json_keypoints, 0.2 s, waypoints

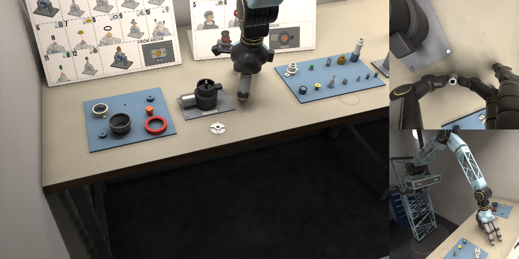R 820 18 9, 10 -2 -99, 88 -47 10, 21, tips 0 -27 158, 30 94 176, 0 17 162, -30 95 176. Base. Camera 87 403 693, 66 -20 -73, -30 -95 0
{"arm": {"points": [807.5, 21.1, 128.5, 802.0, 27.7, 7.0, 837.9, 8.7, 11.3], "thumb": [0.0, -27.1, 158.1], "index": [30.3, 94.4, 176.3], "middle": [0.0, 17.1, 162.0], "ring": [-30.3, 95.3, 175.9]}, "base": [0.0, 0.0, 0.000]}

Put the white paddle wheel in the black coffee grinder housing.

{"arm": {"points": [807.9, 20.9, 128.2, 808.3, 24.3, 7.5, 831.5, 12.0, 10.1], "thumb": [0.0, -23.6, 156.1], "index": [30.3, 94.8, 176.4], "middle": [0.0, 10.6, 158.5], "ring": [-30.3, 94.9, 176.4]}, "base": [0.2, 0.0, 0.000]}
